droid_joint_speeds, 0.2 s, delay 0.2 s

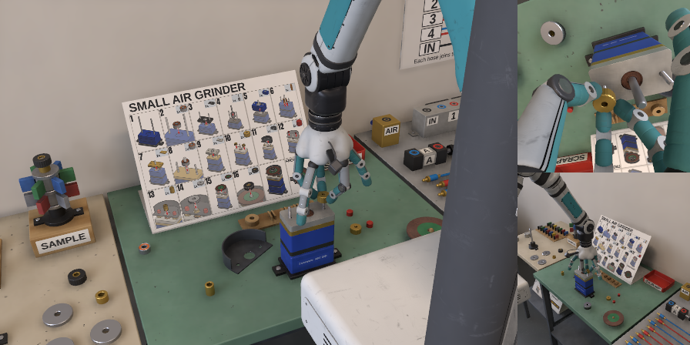R joints 1 30 117 0 33 -20, 524 -7 165, 0 0 -100, 95 32 0, 20, tips 0 -17 146, 90 -29 145, 11 15 146, -11 15 146, -91 -30 145. Torso joints 830. Base. Camera -272 417 775, 80 -29 -53, -37 -93 -5

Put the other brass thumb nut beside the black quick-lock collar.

[0.00, -0.01, 0.00, 0.00, 0.01, 0.00, 0.97, 0.000, 0.000, 0.000, 0.000, 0.000, 0.000, 0.000, 0.000, 0.000, 0.000, 0.000, 0.000, 0.000, 0.000, 0.000, 0.000, 0.000, 0.000, 0.00]
